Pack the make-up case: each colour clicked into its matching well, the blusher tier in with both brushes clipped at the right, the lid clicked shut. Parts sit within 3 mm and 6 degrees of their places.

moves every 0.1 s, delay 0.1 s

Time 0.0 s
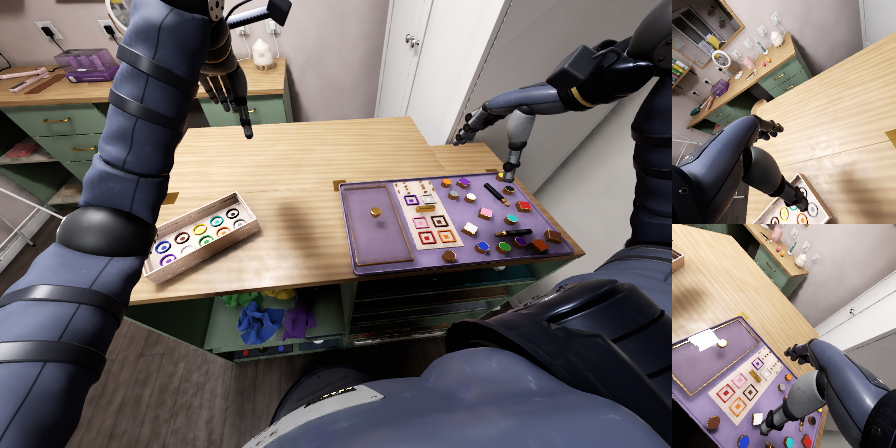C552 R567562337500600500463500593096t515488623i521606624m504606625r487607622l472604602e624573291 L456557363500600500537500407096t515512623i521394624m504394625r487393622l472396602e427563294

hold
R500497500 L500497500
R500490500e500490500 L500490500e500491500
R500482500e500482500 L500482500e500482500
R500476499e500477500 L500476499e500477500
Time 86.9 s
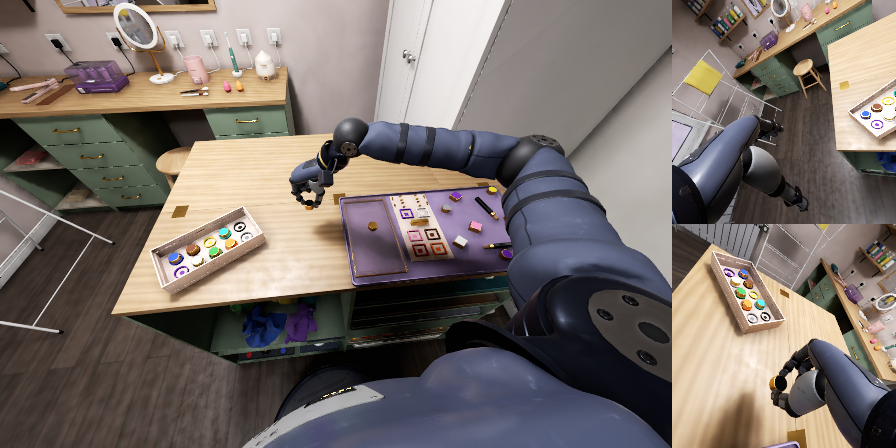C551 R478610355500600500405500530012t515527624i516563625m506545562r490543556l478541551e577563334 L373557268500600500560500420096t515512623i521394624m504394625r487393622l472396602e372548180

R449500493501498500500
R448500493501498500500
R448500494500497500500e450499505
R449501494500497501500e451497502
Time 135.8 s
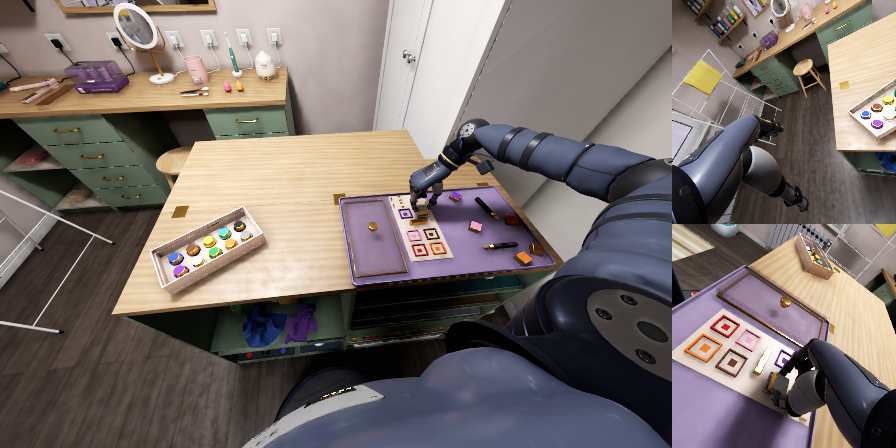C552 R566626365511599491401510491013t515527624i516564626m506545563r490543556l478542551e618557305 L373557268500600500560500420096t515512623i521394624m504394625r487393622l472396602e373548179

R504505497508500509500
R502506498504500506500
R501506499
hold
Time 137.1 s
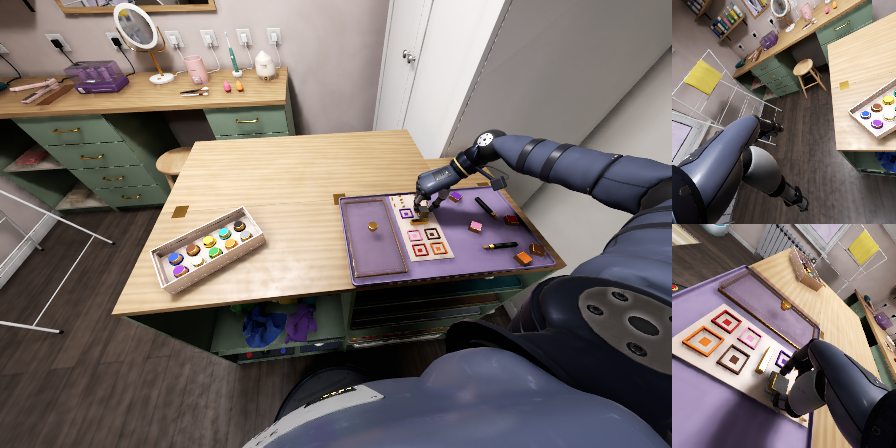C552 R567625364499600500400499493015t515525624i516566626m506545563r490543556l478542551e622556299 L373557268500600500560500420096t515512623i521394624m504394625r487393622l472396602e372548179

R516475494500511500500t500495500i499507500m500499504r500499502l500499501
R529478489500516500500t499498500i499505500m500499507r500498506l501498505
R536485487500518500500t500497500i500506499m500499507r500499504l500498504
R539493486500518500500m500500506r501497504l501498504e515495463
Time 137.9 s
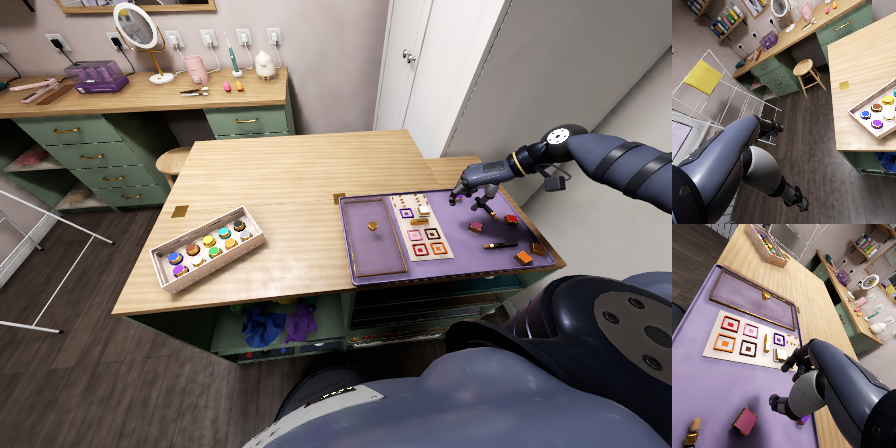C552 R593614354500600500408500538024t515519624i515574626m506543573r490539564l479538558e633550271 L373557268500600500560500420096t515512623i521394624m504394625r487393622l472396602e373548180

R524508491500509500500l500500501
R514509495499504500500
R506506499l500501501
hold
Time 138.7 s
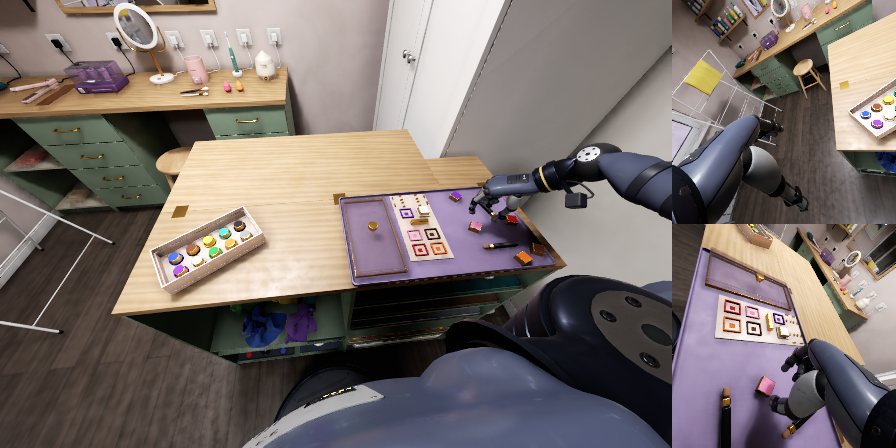C551 R602618351499600500413500549025t515519624i515574626m506543574r490540566l478539559e634549267 L373557268500600500560500420096t515512623i521394624m504394625r487393622l472396602e372548180

R498514497
R499517498
R500516499
R500513500t500504500i500495500
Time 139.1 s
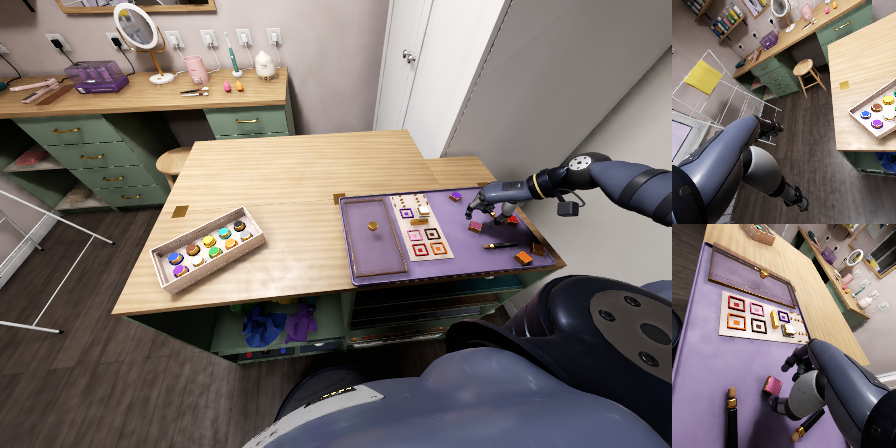C551 R601624350500600500413500549025t515519624i515574626m506543574r490540566l478539559e634550268 L373557268500600500560500420096t515512623i521394624m504394625r487393622l472396602e373548180

R500509500t500505500
R500506500t500505500i500494500
R500503500t500504500i500494500
Rt500504500i500494500
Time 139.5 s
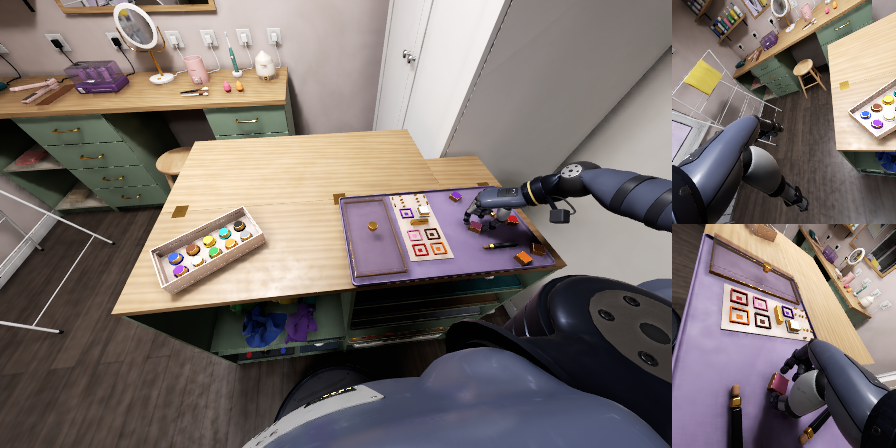C551 R601628350499600500413500549017t515524624i515569626m506543574r490540566l478539559e634550269 L373557268500600500560500420096t515512623i521394624m504394625r487393622l472396602e373548180

Rt500504500i500494500
Rt500502499i500497499
Rt501506499i501493498m500500499r500500499l501500499
Rt501510497i501489496m500500497r500500497l501500497
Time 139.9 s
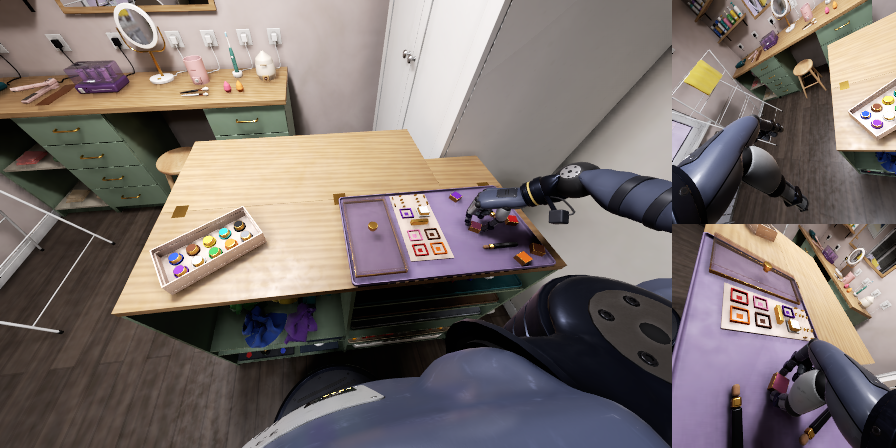C551 R601628350499600500413500549014t515525625i515565626m506543574r490540566l478539559e634550269 L373557268500600500560500420096t515512623i521394624m504394625r487393622l472396602e373548180

Rt501512497i501489497
Rt501513497i502489497m500500497r500500497l501500497
Ri502489497m500500497r500500497
R500496500m500500497l500500498
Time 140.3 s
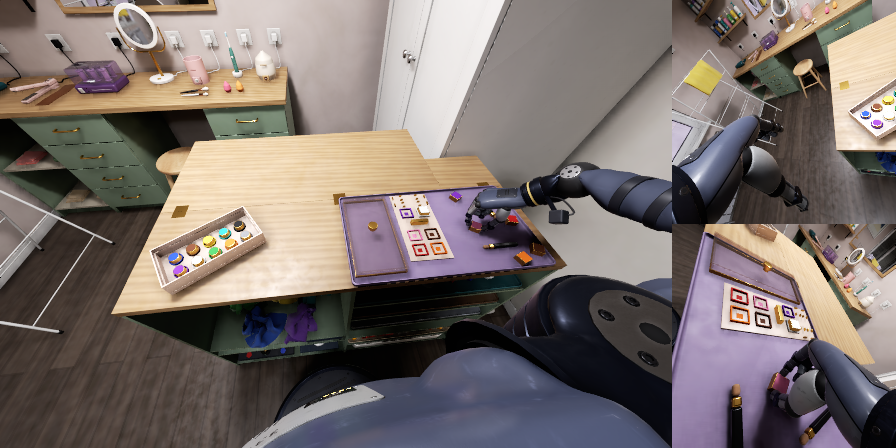C551 R601628350499600500413500549013t515526624i515564625m507543571r490540563l479539556e634550269 L373557268500600500560500420096t515512623i521394624m504394625r487393622l472396602e372548180

R499491500500499500500m500500497r500500497l500500498
R497483499500496500500
R493475498500493500500m500500497r500501497l500501498
R479472497500488500500
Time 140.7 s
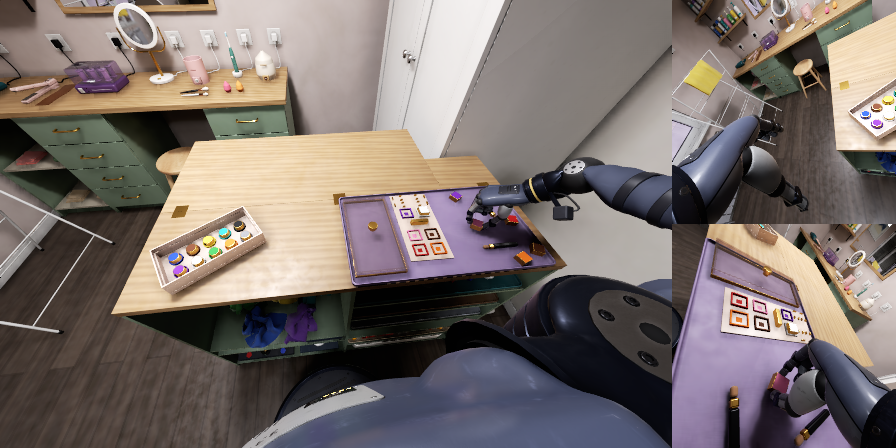C552 R600622350500600500411500545013t515526624i516564625m507543567r490540559l479539554e634549268 L373557268500600500560500420096t515512623i521394624m504394625r487393622l472396602e372548180

R465474495500484500500m500500497l500501498
R454482493500482500500m500501498r500501499
R449490492500482500500
R447497492500481500500
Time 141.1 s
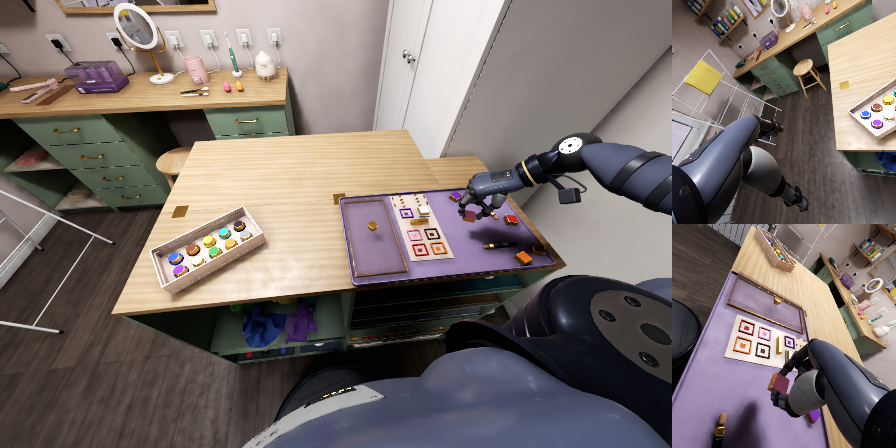C551 R584613347500600500403500523013t515526624i516564625m507544564r490541557l478541551e633550273 L373557268500600500560500420096t515512623i521394624m504394625r487393622l472396602e373548180

R448501493500482500500m500501499r499501499l500501499
R452504493500484500500
R459506494500486500500
R473508496500491501500
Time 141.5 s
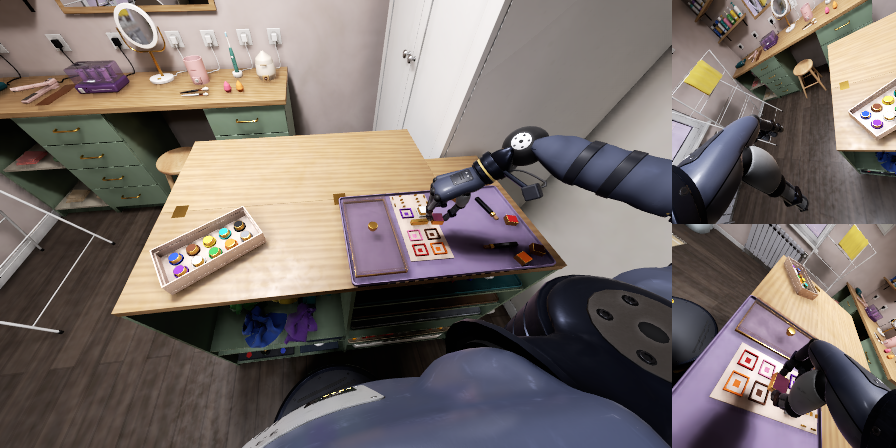C552 R563613344500600500400500497013t515526624i516564625m507545563r490542556l478542551e629552285 L373557268500600500560500420096t515512623i521394624m504394625r487393622l472396602e373548180

R485509497500496501500
R494506498
hold
hold
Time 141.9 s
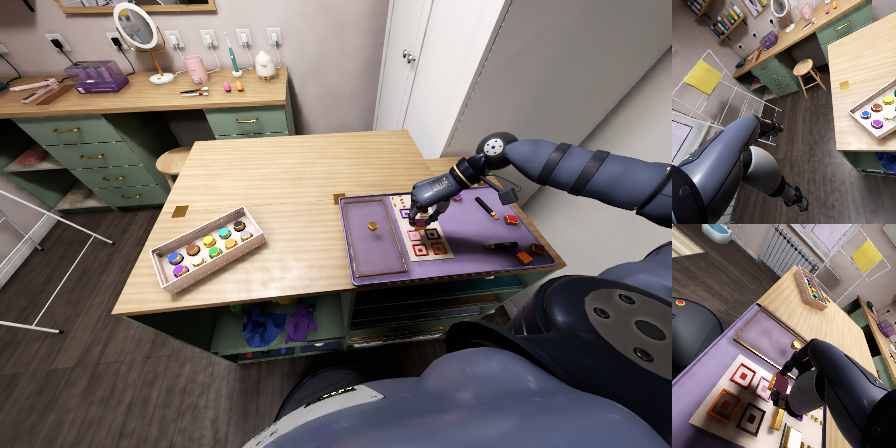C551 R557616343500600500400500491013t515526624i516564625m507545563r490542556l478542551e628552288 L373557268500600500560500420096t515512623i521394624m504394625r487393622l472396602e372548180

hold
R500509498505500496500t501515496i502485496r500501500
R499518496509499492500t501516496i502485495
R498517496510499490500
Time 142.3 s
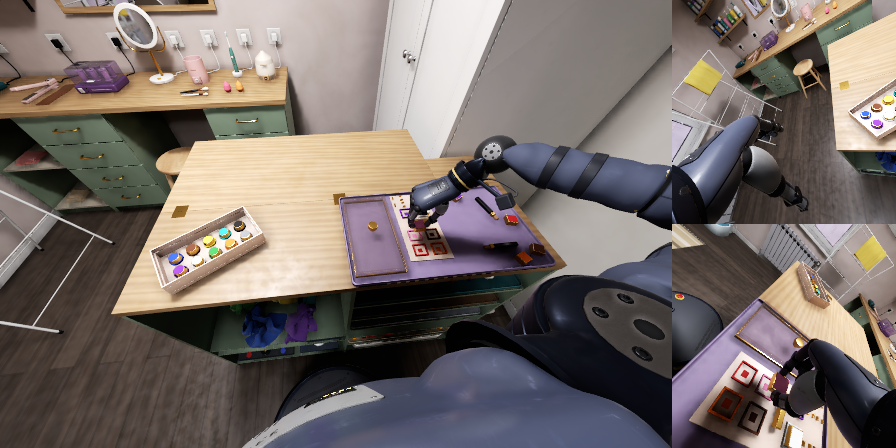C552 R557619343504600505401504491013t515526624i516564625m507545563r490543556l478542551e628552288 L373557268500600500560500420096t515512623i521394624m504394625r487393622l472396602e373548180

R498512497510499492500
R499509498507500495500
R500506499
R499503499500500500500
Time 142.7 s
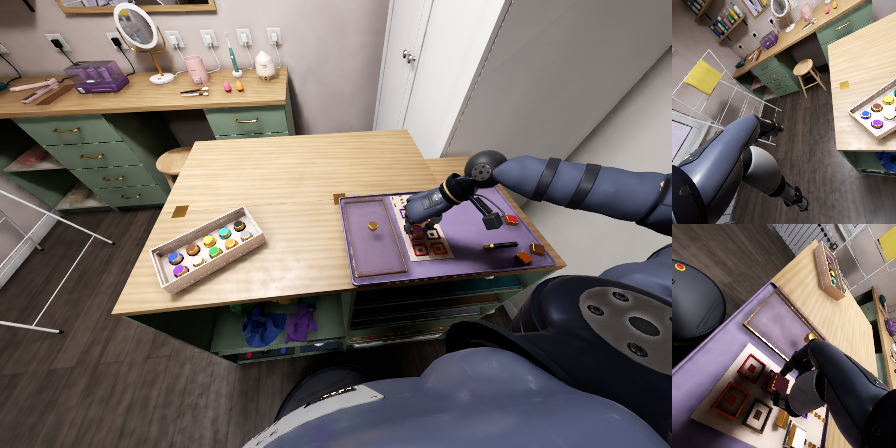C551 R557624342514598517402516491013t515526624i515564625m507545563r490543556l478542551e629552287 L373557268500600500560500420096t515512623i521394624m504394625r487393622l472396602e373548180

R498502499
R498501498499500501500
R499500498497500502500
R501501500494500505500
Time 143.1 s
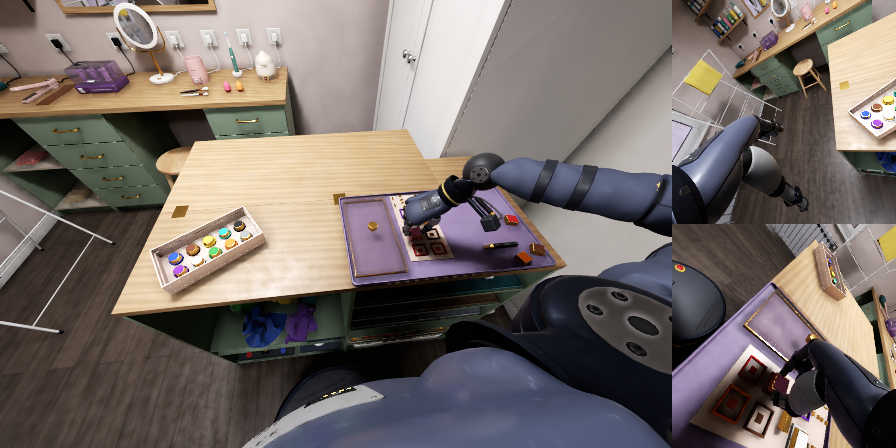C551 R556625341512598515401514491013t515526624i515564625m507545563r490543556l478542551e628552288 L373557268500600500560500420096t515512623i521394624m504394625r487393622l472396602e373548180

R502503502492499507500
R504505504490500508500
R503505504490500508500
R502505503494500505500
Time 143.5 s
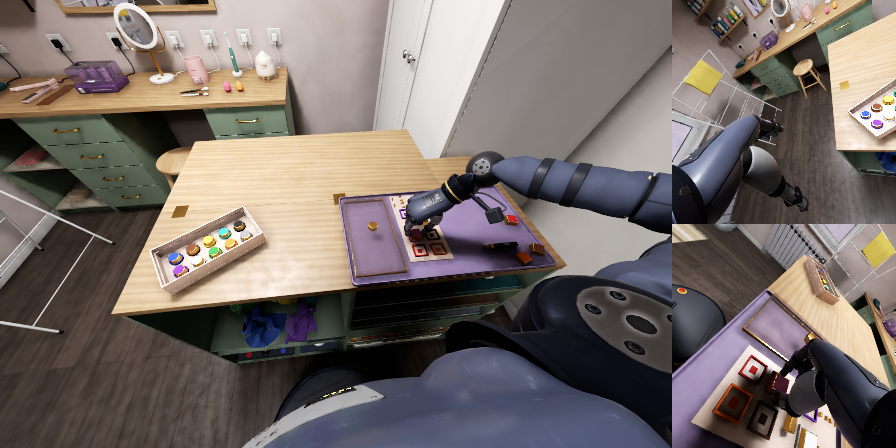C552 R556627342501600501401501490013t515526624i515564625m507545563r490543556l478542551e627553290 L373557268500600500560500420096t515512623i521394624m504394625r487393622l472396602e372548180

R501505501
hold
R501504501
hold
hold
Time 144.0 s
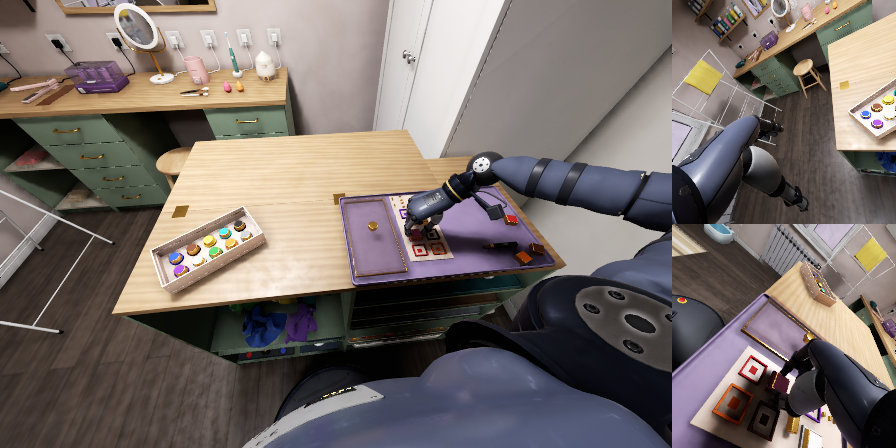C551 R557627343499600499401499490013t515527624i515564625m507545563r490543556l478542551e627554291 L373557268500600500560500420096t515512623i521394624m504394625r487393622l472396602e373548180

R501503500t501512497i502489497
R501501501t500504499i500496499
R501497501t500499500i500501500
R501493500t500498500i500502500
R501484501500503500500t500497500i500503500
R503475503501507500500t501500500i500499500
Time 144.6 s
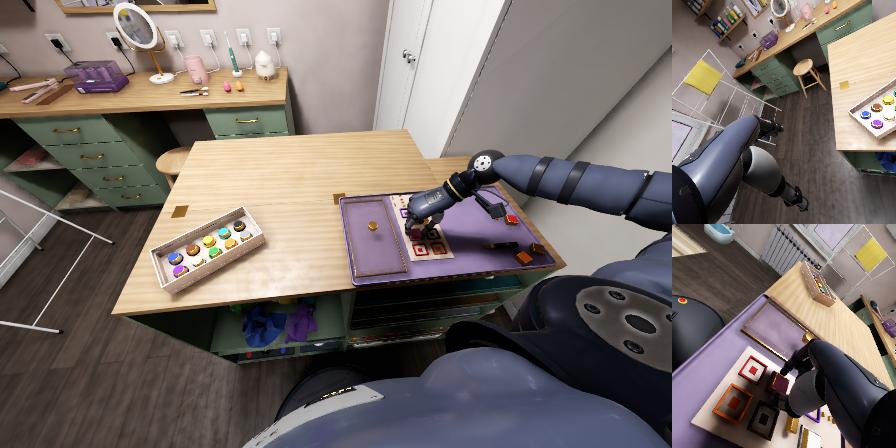C552 R557625342500600499400499490016t515525624i515566625m507545563r490543556l478542551e627553289 L373557268500600500560500420096t515512623i521394624m504394625r487393622l472396602e372548179

R510474509501512500500t500497500i500504500m500499505r500500503l500499501
R518478516500516500500i500505500m500499506r500500504l501498505
R524485522499518500500m500500506r500496505l500499504
R526491525500518500500t500498500m500500506r500498505l501499506
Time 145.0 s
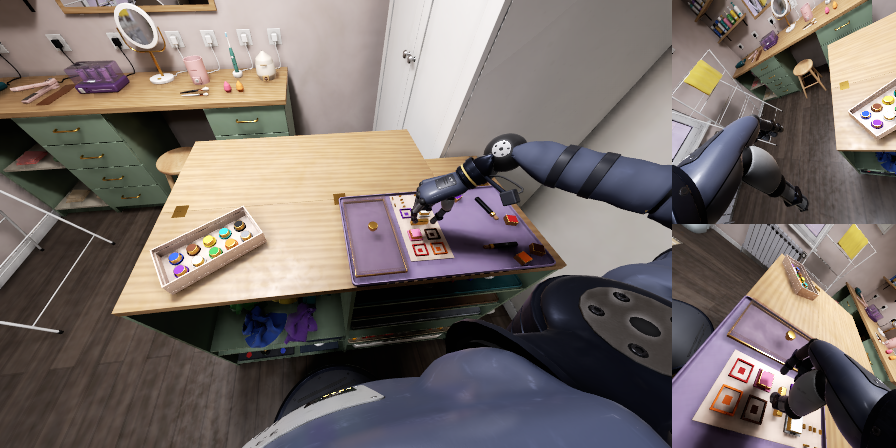C551 R561615347500600500400500507020t515522624i515570625m507544567r490543559l478540552e629551285 L373557268500600500560500420096t515512623i521394624m504394625r487393622l472396602e373548180

R526495525500518500500i500501500m499499505r500500503e502502494
R527497525500519500500i500501500r500501503l501499504 Le499501501
R527499526500519500500m500500502r500500502l500500502e501501498
R527500526501518499500t500499500i500501500 Le501498498
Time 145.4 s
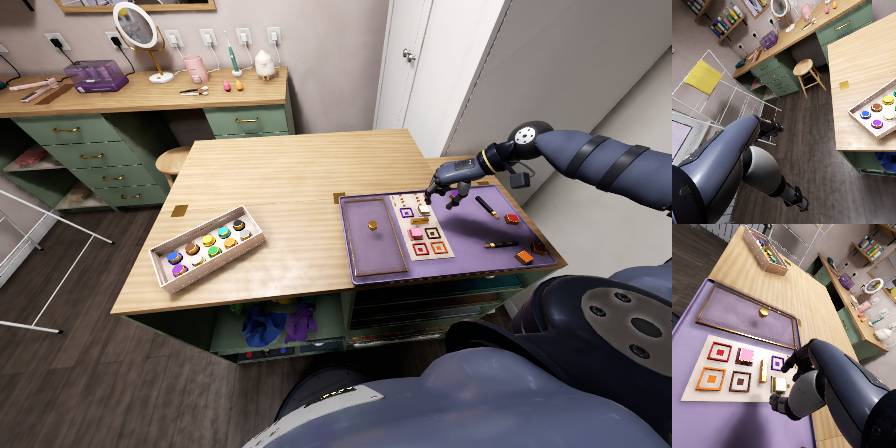C552 R574612359499600499407499538022t515521624i515573625m506543573r490541564l479539559e630551282 L373556268500600500560500420096t515512623i521394624m504394625r487393622l472396602e372549180

R527501525501518499500r500499501
R527500525500518500500t500499500i500501500
R527502525500518500500
R526502526501518499500
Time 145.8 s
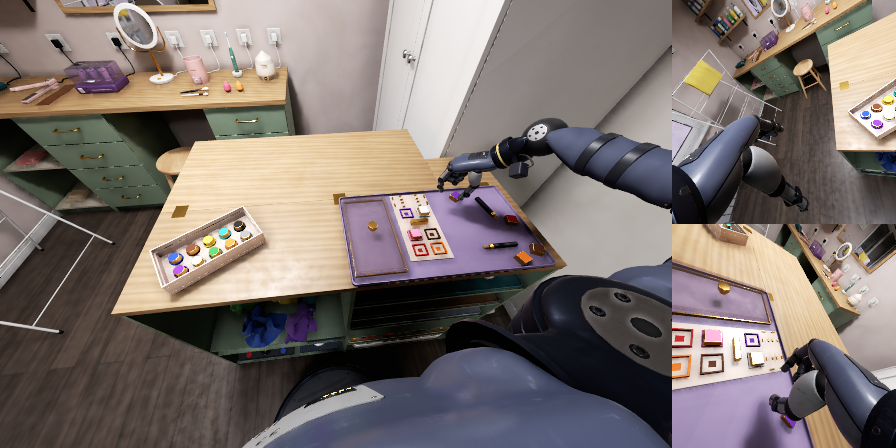C551 R585613369499600500419500559024t515520624i515574625m506544574r490540566l478539559e630551283 L373556268500600500560500420096t515512623i521394624m504394625r487393622l472396602e372548180

R526505525501518499500
R524508522500517500500
R517510515500511500500
R509509508
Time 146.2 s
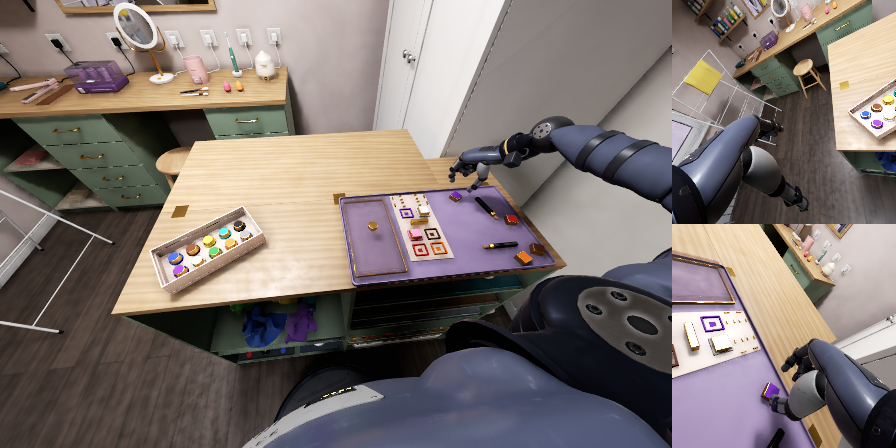C552 R597615380499600500439500579024t515520624i515574625m506544574r490540566l478539560e629552287 L373556268500600500560500420096t515512623i521394624m504394625r487393622l472396602e372548180

R503506503
hold
hold
hold
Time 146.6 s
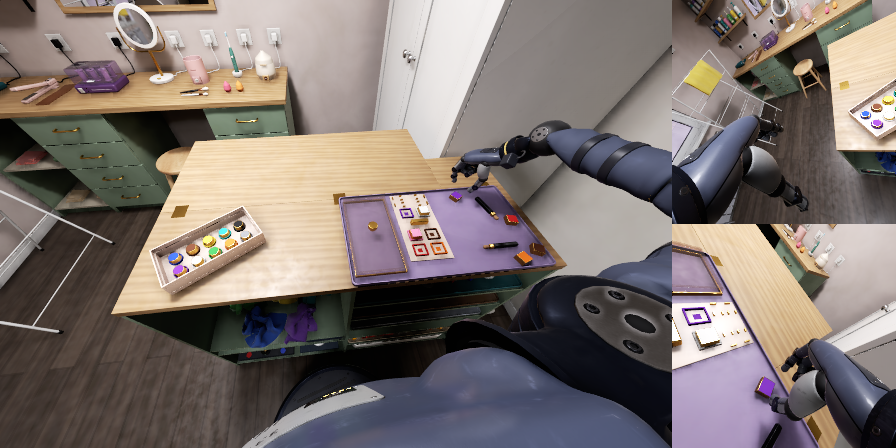C551 R598617381499600500440500580024t515520624i515574625m506544574r490540566l478539560e628552288 L373556268500600500560500420096t515512623i521394624m504394625r487393622l472396602e372548180

R499503499500499500500
R498508497500497500500
R498514497
R499517498
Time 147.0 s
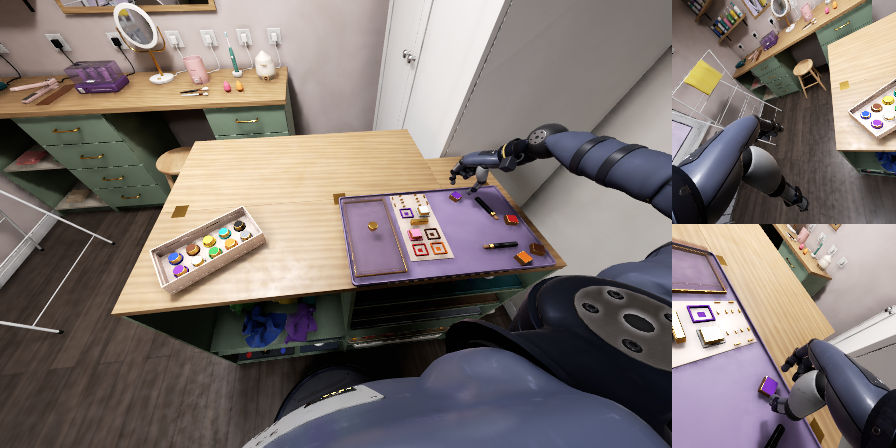C551 R598621381500600500438500578024t515520624i515574625m506544574r490540566l478539560e628552288 L373556268500600500560500420096t515512623i521394624m504394625r487393622l472396602e372548180

R499516499
R499514500t500504500i500496500
R500510500t500505500i500495500
R500505500i500495500
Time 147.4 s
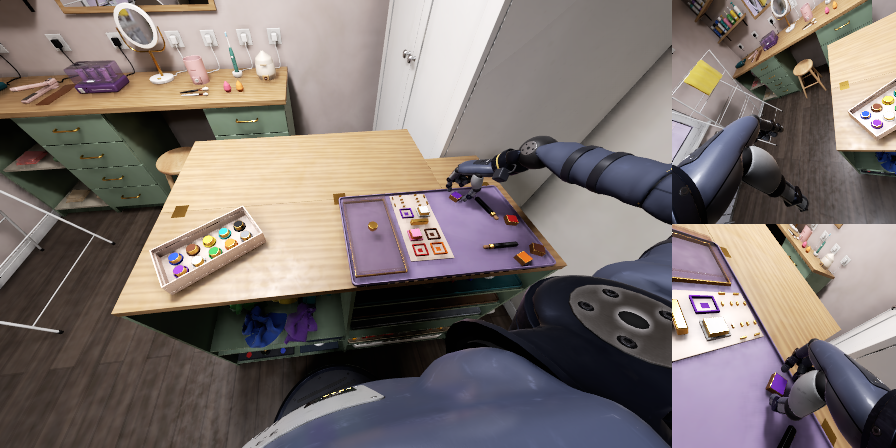C552 R598627380499600500438500579020t515523624i515571625m506544574r490540566l478539560e627553289 L373556268500600500560500420096t515512623i521394624m504394625r487393622l472396602e372548180

R500502500t500504500i500495500
R500501500t500503500i500495500
R500501500t500503500i500495500
Rt500499500i500499500
Rt500504499i500496499m500500499
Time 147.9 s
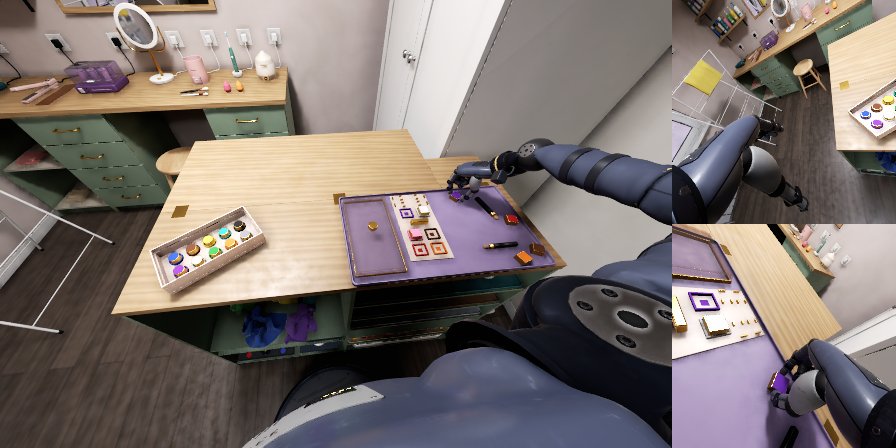C551 R598628381499600500438499579014t515526624i515566626m507544574r490540566l478539560e627553290 L373557268500600500560500420096t515512623i521394624m504394625r487393622l472396602e372548180

Rt501508498i501492497m500500497r500500497l501500498
Rt501511498i501489497
Rm500500497r500500497l501500497
R500499500t501511498m500500497r500500497
R500496500m500500497l501500498
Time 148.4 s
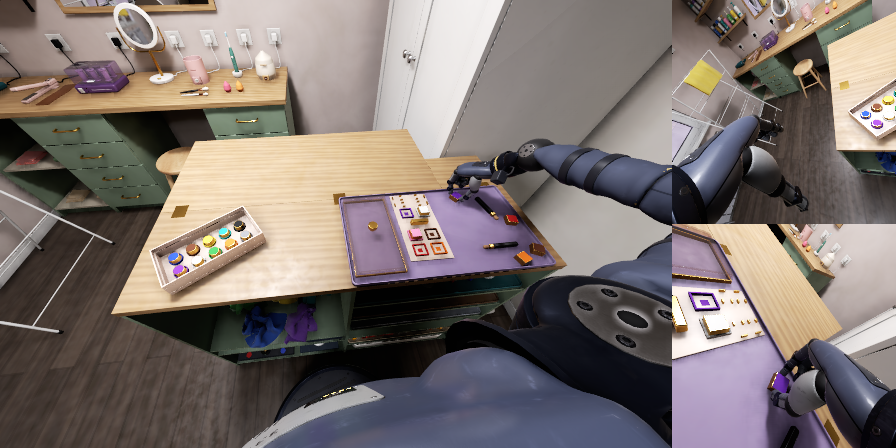C551 R598628380500600500438500579013t515527624i515565625m507544571r490540562l479539557e627553290 L373556268500600500560500420096t515512623i521394624m504394625r487393622l472396602e372548180

R500492500500499500500m500500497r500500497l500500498
R499486499500496500500
R497479499500491500500m500500497r500501497l500500498
R491476497500487500500
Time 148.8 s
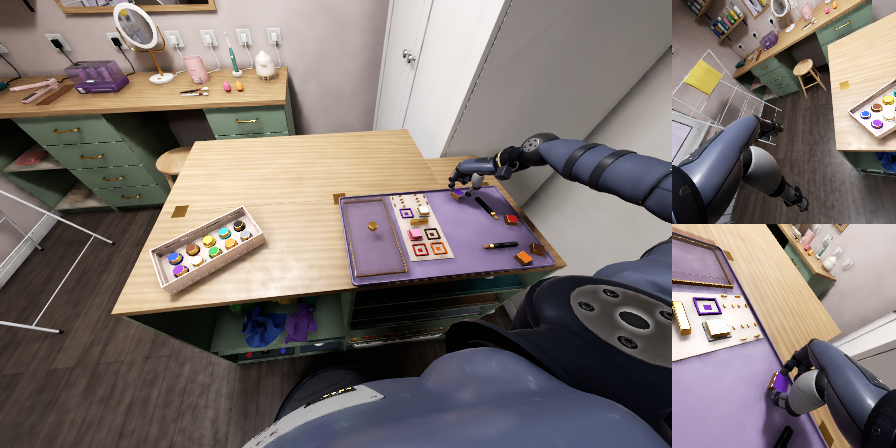C551 R597622380500600500433500574013t515527624i515565625m507544567r490540559l479539554e628553289 L373556268500600500560500420096t515512623i521394624m504394625r487393622l472396602e372548180

R484477494500484500500m500500497r500501498l500501498
R478482491500483500500
R475487490500483500500
R473491489500483500500t500510497m500501499r500501499l500501499
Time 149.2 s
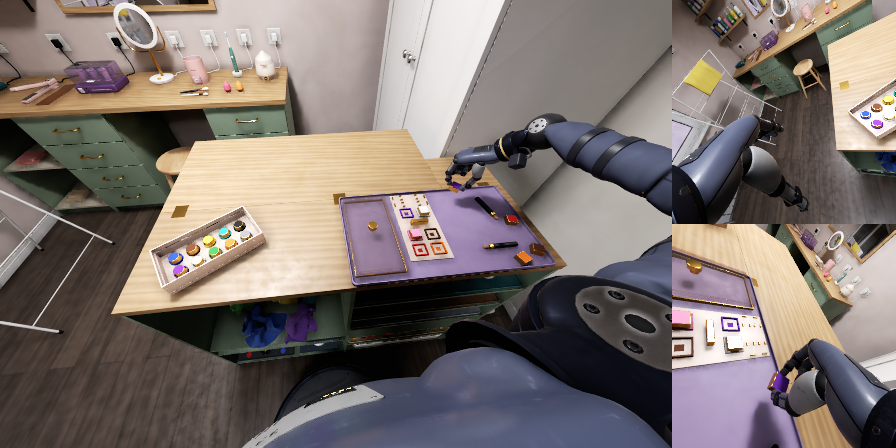C551 R588614377500600500417500555013t515527624i515565625m507544564r490541557l478540552e627552290 L373556268500600500560500420096t515512623i521394624m504394625r487393622l472396602e372548180

R472494489500483500500
R471497489499483500500
R471499489499483500500r499501499l500501499
R472500489500483500500
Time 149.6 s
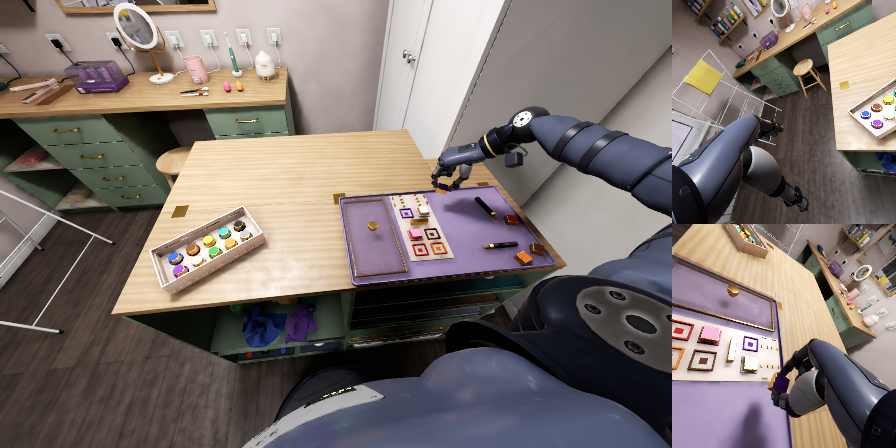C551 R576612372500600500405500532013t515527624i515565625m507545563r490542556l478541551e625553294 L373556268500600500560500420096t515512623i521394624m504394625r487393622l472396602e372548180

R472501489500483500500
R472501488500483501500
R472502488500483501500
R472504489500483500500
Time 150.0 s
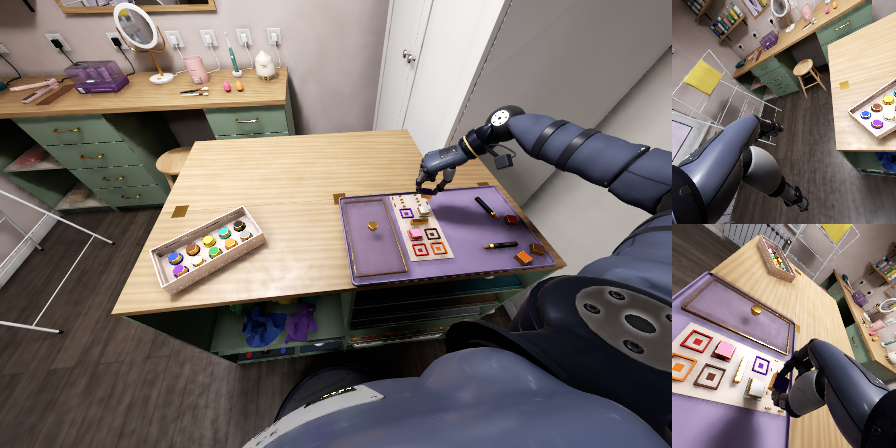C551 R564613367500600501400500506013t515527624i515565625m507545563r490542556l478542551e623555299 L373556268500600500560500420096t515512623i521394624m504394625r487393622l472396602e372548180

R474506490499484500500
R481508493499490500500
R489509496
hold
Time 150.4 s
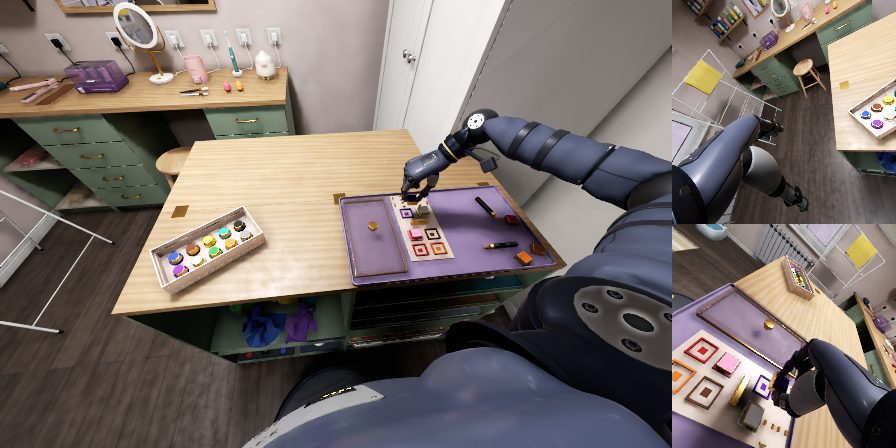C552 R555615364500600500400500491013t515527624i515565625m507545563r490542556l478542551e620557303 L373557268500600500560500420096t515512623i521394624m504394625r487393622l472396602e373548180

R500501499
hold
hold
R499510498505499496500t501512497i502488496r500501500
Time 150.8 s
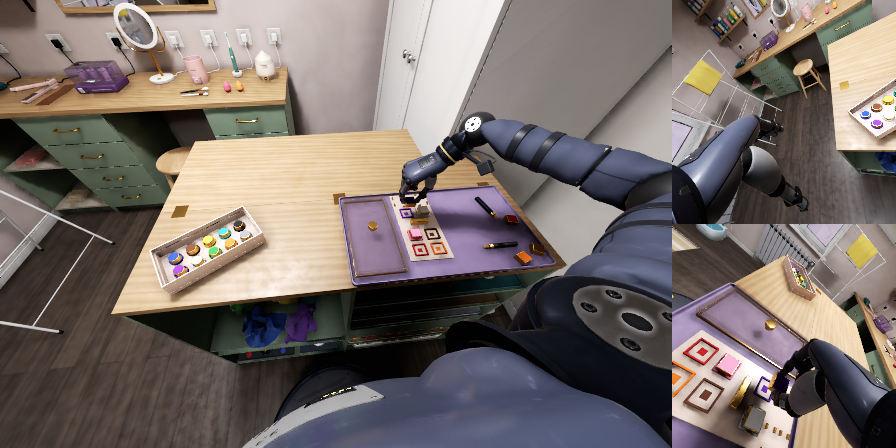C551 R555616363500600500400500491013t515527624i515565625m507545563r490542556l478542551e620557303 L373556268500600500560500420096t515512623i521394624m504394625r487393622l472396602e372548180

R499519496510498492500t501514497i502486496
R499518495511499491500t501515496i502485496
R498512497510500492500
R498508499507500495500
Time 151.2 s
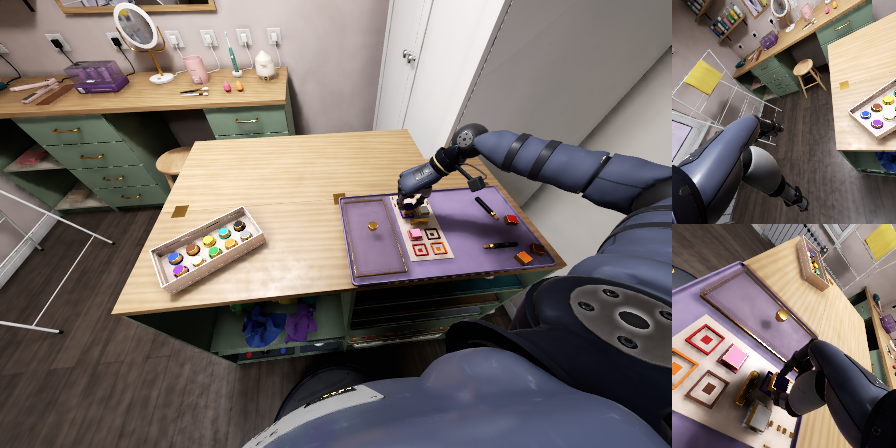C551 R555623363511599513401512490013t515527624i515565625m507545563r490543556l478542551e621557302 L373556268500600500560500420096t515512623i521394624m504394625r487393622l472396602e372548180

R500506499
R500504499
R499502498
R498501498499500501500
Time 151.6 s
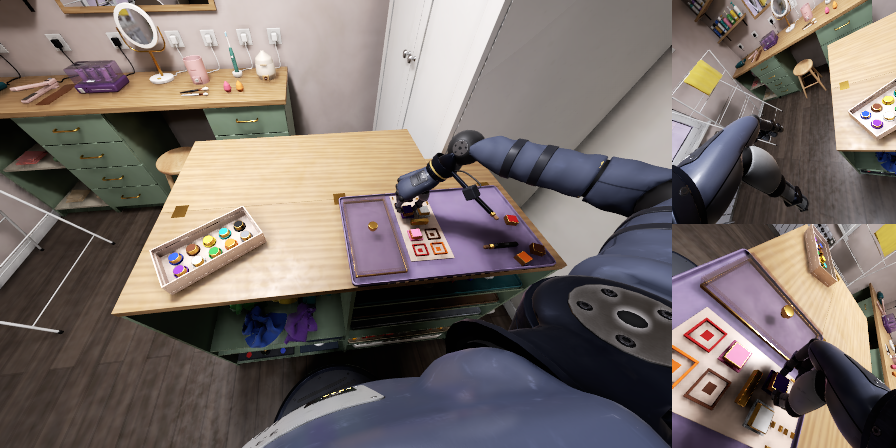C552 R554625362513598517402515491013t515527624i515565625m507545563r490543556l478542551e621557301 L373556268500600500560500420096t515512623i521394624m504394625r487393622l472396602e372548180

R499501498497500502500
R500501500494500505500e498499504
R502502503491500507500
R503503504490500508500
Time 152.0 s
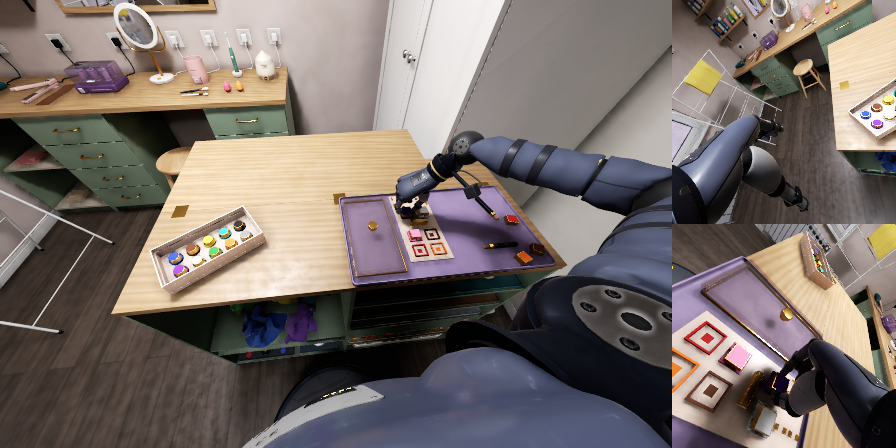C551 R554626362507599509401508490013t514527624i515565625m507545563r490543556l478542551e620557302 L373556268500600500560500420096t515512623i521394624m504394625r487393622l472396602e372548180

R503506504491500508500
R502505503495500505500
R501506501
R501506500499500500500
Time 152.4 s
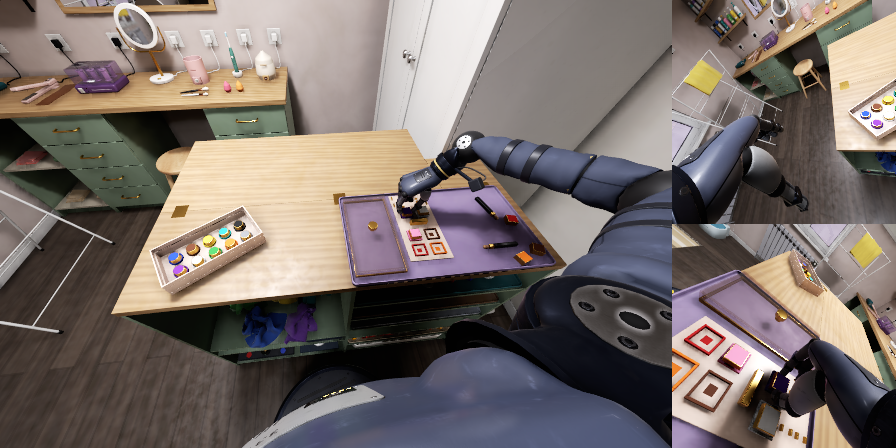C551 R555627363499600500401499490012t514528624i515565625m507545563r490543556l478542551e619559305 L373556268500600500560500420096t515512623i521394624m504394625r487393622l472396602e372548180

hold
hold
R501503500t502511498i502489497
R501501500t501504499i501496499
R500498500t500499500i500501500
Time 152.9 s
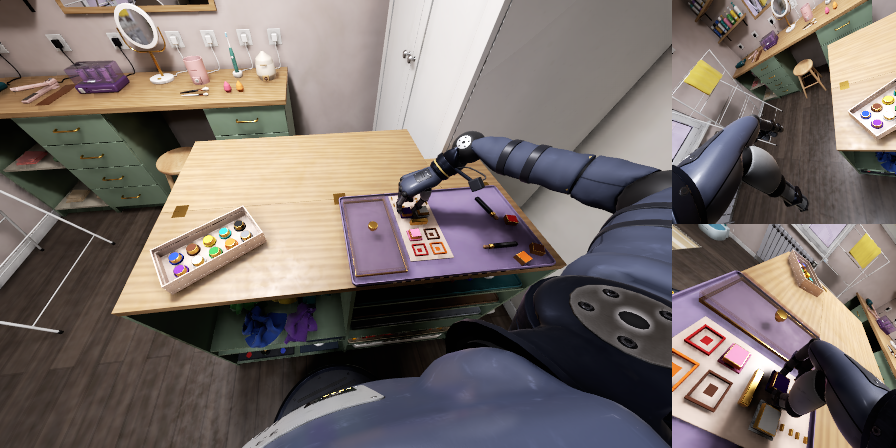C551 R555627363499600500401499490013t514527624i515565625m507545563r490543556l478542551e619559305 L373556268500600500560500420096t515512623i521394624m504394625r487393622l472396602e373548180

R500493500t500498500i500502500
R501484499500499499500t500497500i500503500
R504476497501498500500t500500499i500499500
R516474491500497500500t500498500i500504500m500499505r500499502l500499501
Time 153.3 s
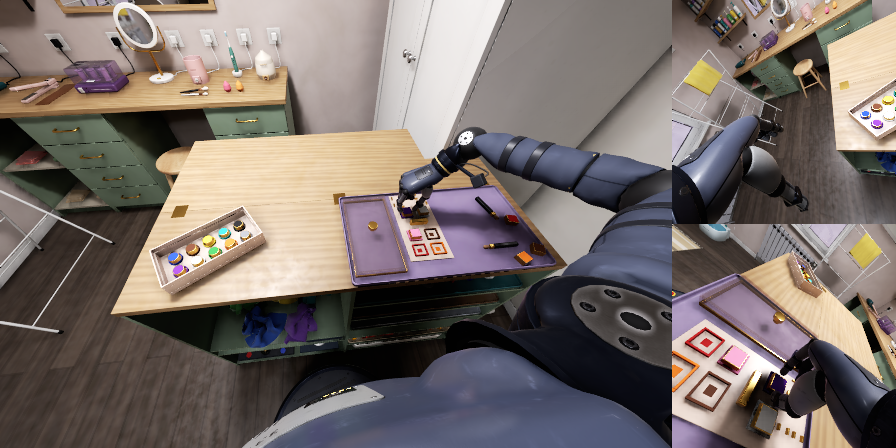C552 R555622362499600500401499489017t514525624i515568625m507545563r490543556l478542551e620557303 L373556268500600500560500420096t515512623i521394624m504394625r487393622l472396602e372548180

R529475484500495500500m500498507r500498506l501498505
R540482479500494500500t500497501m500498507r500499504l501498504
R545490475500494500500m499500506r500497504l501499506
R547496474500493500500r500498504
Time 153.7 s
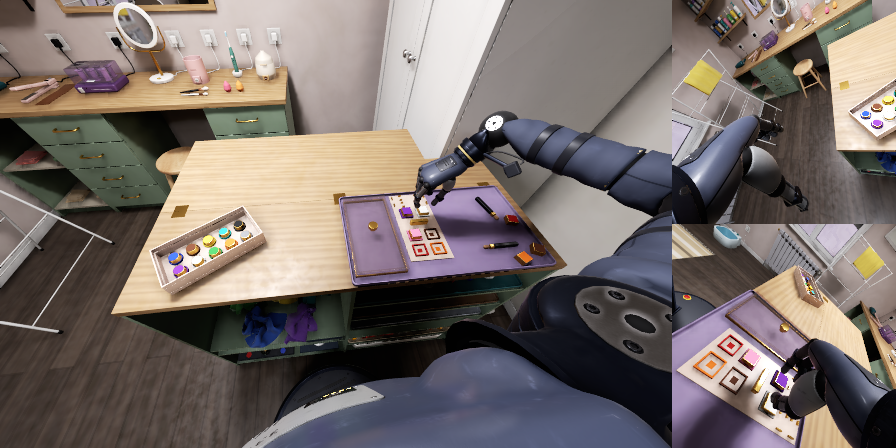C552 R569613355499600500402499481020t514523624i515572625m507543570r490541560l478540555e627553291 L373556268500600500560500420096t515512623i521394624m504394625r487393622l472396602e372548180

R547499474499493500500l500499504
R546501475499494499500m500500501l500500502
R546501475500494499500t501499500m500500501r500500502e509493474
R547500474500494500500l501500500e507494475
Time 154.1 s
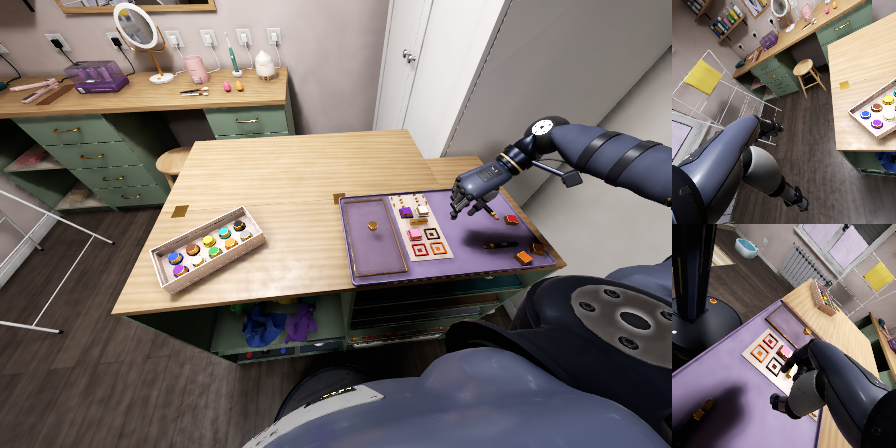C551 R587612345500600500404500473021t514522624i515572625m506543573r490539564l478539559e630549282 L373556268500600500560500420096t515512623i521394624m504394625r487393622l472396602e372548180

R547500474499494500500i500501500r500501501e506496476
R547502474499494499500r500501501e504494480
R546503476500493499500e503494482
R541506478500494500500
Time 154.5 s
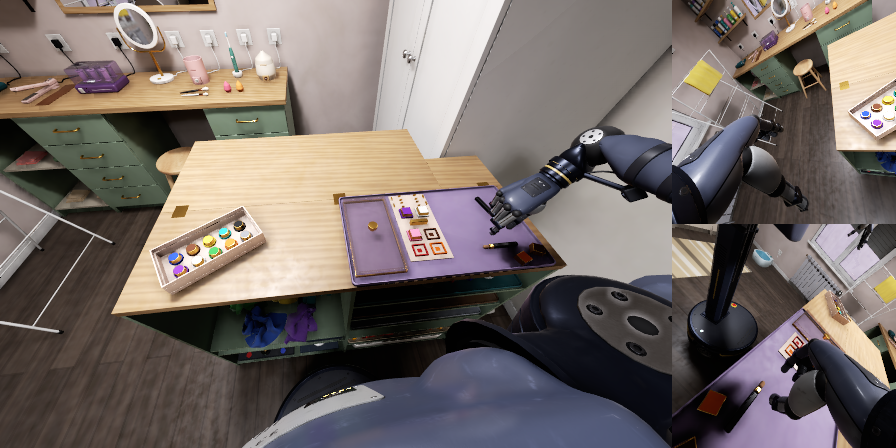C551 R610613332500600500407500463022t515521624i515573625m506543574r490540566l479539559e633546269 L373556268500600500560500420096t515512623i521394624m504394625r487393622l472396602e372548180

R533508482500495500500
R521510488
R511510494
R504506498
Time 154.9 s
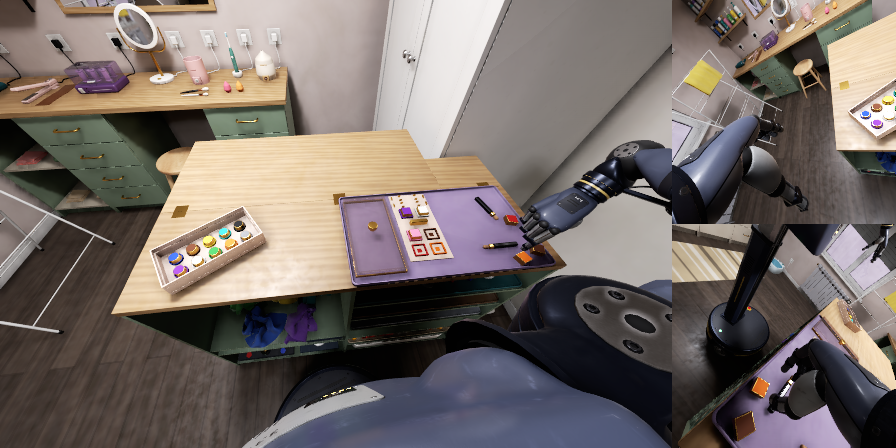C551 R622617326499600501409500458022t515521624i515573625m506543574r490540566l479539559e634545266 L373557268500600500560500420096t515512623i521394624m504394625r487393622l472396602e372548180

hold
hold
R500504499
R501509498500501500500
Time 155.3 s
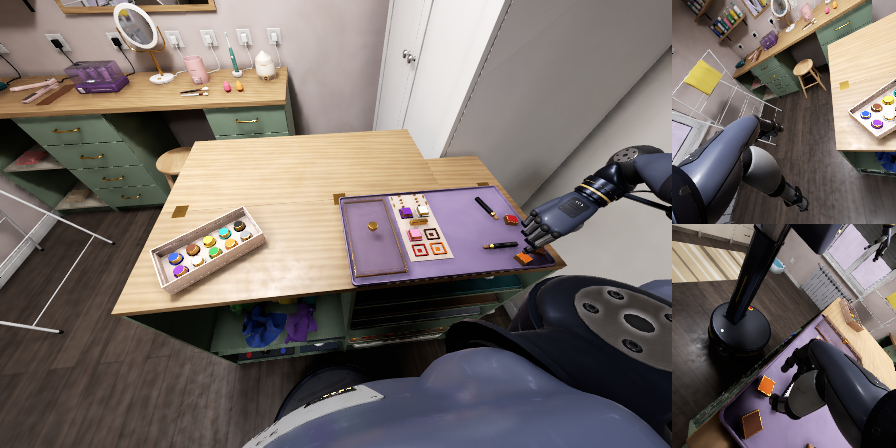C552 R623618325500600501409500458022t515521624i515573625m506543574r490540566l479539559e634545266 L373557268500600500560500420096t515512623i521394624m504394625r487393622l472396602e372548180

R501514498
R501517498500501500500
R500517499
R500514500t500505500i500496500
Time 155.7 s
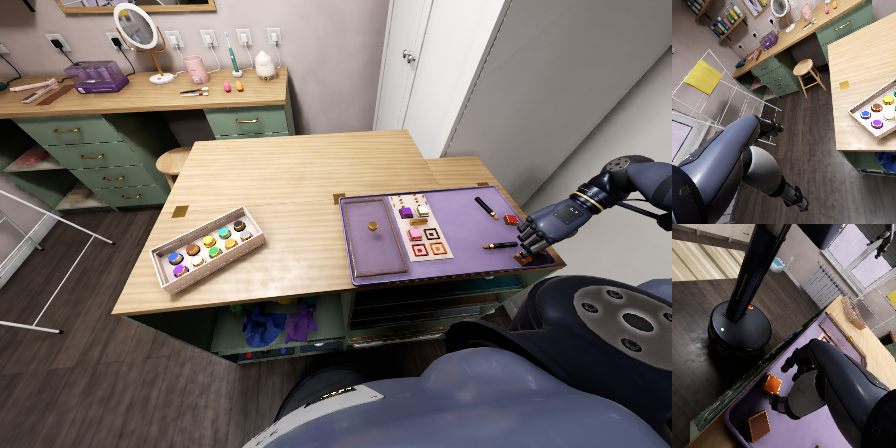C551 R623624324500600500409500459022t515521624i515573625m506543574r490540566l479539559e633546268 L373557268500600500560500420096t515512623i521394624m504394625r487393622l472396602e372548180

R500509500i500495500
R500505500t500505500i500495500
R500502500t500505500i500495500
R500501500i500495500
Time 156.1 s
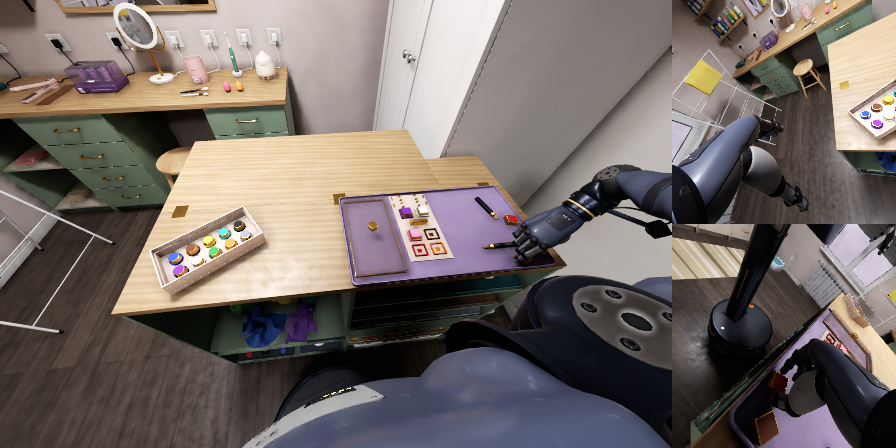C552 R623628324500600500409500459015t515526624i515568626m506543574r490540566l479539559e633546269 L373557268500600500560500420096t515512623i521394624m504394625r487393622l472396602e372548180

Rt500501500i500498500
Rt500504499i500495499r500500499
Rt501509497i501491497m500500497r500500497l500500498
Rt501511497i502488497
Ri501489497m500500497r500500497l501500497
Rt500512497i501489497m500500497r500500497
